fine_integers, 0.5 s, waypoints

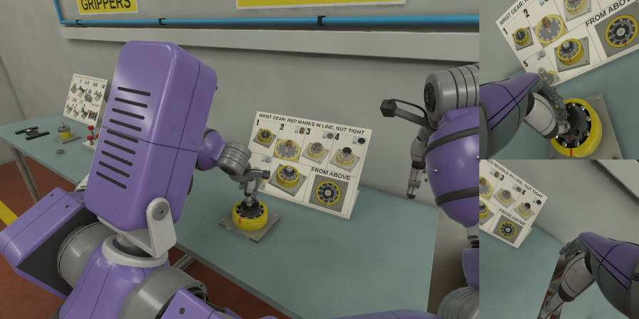R 526 -340 1170, 0 0 -100, 100 0 0, 96, tips 15 -12 123, 21 106 124, 4 106 125, -13 107 122. L 529 60 952, 0 0 -100, -93 -36 0, 20, tips 17 -28 124, 24 -64 125, 5 -64 124, -10 -43 56. Base. Camera -48 -334 1463, 71 53 -47, 59 -81 -2
52647,-33965,117004,-22208,-22211,-6,9600,1498,-1204,12306,2111,10565,12424,395,10633,12532,-1254,10670,12162,52884,6009,95160,-25824,17800,-11,2036,1732,-2815,12389,2391,-6351,12488,498,-6351,12449,-1000,-4257,5630,0,0,0

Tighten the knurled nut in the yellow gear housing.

52663,-33963,116993,-22212,-22210,6,9600,1492,-1200,12307,2112,10562,12425,393,10631,12533,-1256,10666,12164,52866,6032,95254,-19732,24434,54,524,1639,-5935,11182,2169,-4978,11998,578,-4919,11843,-996,-4213,5635,-4,16,-1
